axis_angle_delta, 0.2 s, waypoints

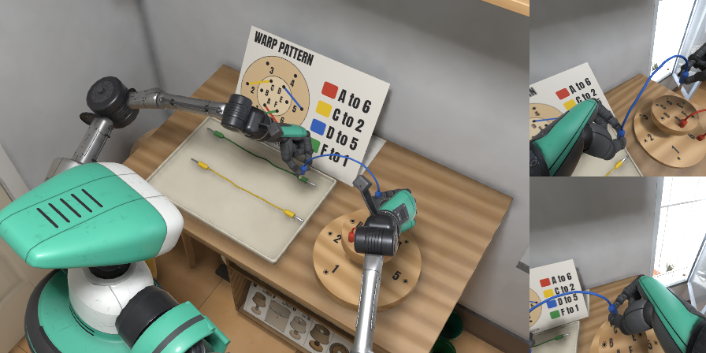R 590 -247 283, 26 65 -72, 94 -35 2, 2, tips 16 35 125, 16 59 126, 7 45 62, -10 43 56, -22 41 51. L 556 -54 244, -8 -43 -90, -100 7 5, 2, tips 14 -35 124, 16 -58 126, 7 -45 62, -10 -43 55, -22 -42 51. Base. Camera -52 -639 1356, 38 45 -80, 72 -69 -5

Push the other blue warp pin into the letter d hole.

right position: 0.6 -2.8 -0.7; rotation: 0.55 -0.22 -0.80 1.9; gripper: 0.0; thumb: 0.1 1.5 -0.5; index: 0.2 -1.4 -0.5; middle: 0.0 0.0 0.0; ring: 0.0 -0.1 0.0; little: 0.0 0.0 0.0
left position: 1.1 -3.2 0.4; rotation: -0.97 -0.06 -0.22 4.6; gripper: 0.0; thumb: 0.4 -2.8 -1.2; index: 0.5 2.8 -1.4; middle: 0.0 0.0 0.0; ring: 0.0 0.0 0.0; little: 0.0 0.0 0.0
base: 0.0 0.0 0.0
